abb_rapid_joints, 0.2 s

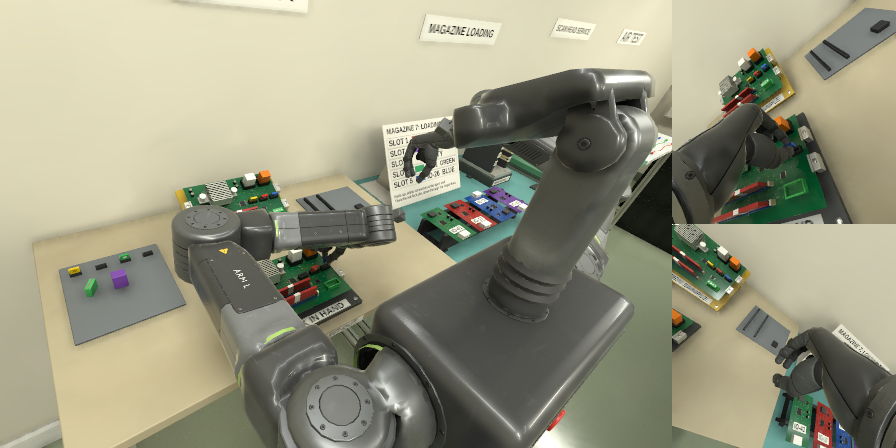R joints 123 78 -92 122 84 -83 45, 412 -330 251, 0 0 -100, 100 0 0, 15, tips 15 32 125, 24 61 126, 6 62 125, -10 41 66, -22 39 59. L joints 89 2 -94 108 44 -101 107, 414 -91 72, 10 0 -100, -99 -7 -10, 0, tips 15 -39 124, 16 -54 126, 7 -45 63, -10 -42 56, -22 -42 51. Torso joints 271. Camera -52 347 638, 58 -56 -59, -59 -79 16
T_ROB_R: MoveAbsJ [122.6,78.1,-91.6,122.4,83.7,-83.3,44.5], vmax, fine, tool0;
T_ROB_R: g_MoveTo 14.6;
T_ROB_R: Set_thumb [15.2,31.9,124.7];
T_ROB_R: Set_index [23.6,61.2,125.7];
T_ROB_R: Set_middle [6.3,61.6,125.1];
T_ROB_R: Set_ring [-10.1,40.6,65.5];
T_ROB_R: Set_little [-21.6,39.4,59.4];
T_ROB_L: MoveAbsJ [88.5,1.9,-93.8,107.7,43.7,-101.4,106.9], vmax, fine, tool0;
T_ROB_L: g_MoveTo 0.0;
T_ROB_L: Set_thumb [15.2,-38.6,124.4];
T_ROB_L: Set_index [16.2,-54.1,125.6];
T_ROB_L: Set_middle [6.6,-45.3,62.8];
T_ROB_L: Set_ring [-9.7,-42.1,55.9];
T_ROB_L: Set_little [-22.0,-41.7,50.6];
Set_torso [271.0];

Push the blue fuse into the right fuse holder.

T_ROB_R: Set_thumb [15.2,31.3,124.7];
T_ROB_R: Set_index [24.3,61.0,125.7];
T_ROB_R: Set_middle [6.3,61.8,125.1];
T_ROB_R: Set_ring [-10.1,40.6,65.1];
T_ROB_R: Set_little [-21.1,39.0,59.5];
T_ROB_L: MoveAbsJ [88.5,2.1,-93.9,108.0,43.7,-101.5,107.0], vmax, fine, tool0;
T_ROB_L: Set_thumb [16.1,-49.2,120.8];
T_ROB_L: Set_index [17.5,-44.0,121.9];
T_ROB_L: Set_middle [6.6,-44.9,62.9];
T_ROB_L: Set_ring [-9.9,-41.6,56.5];
T_ROB_L: Set_little [-21.4,-40.9,51.3];
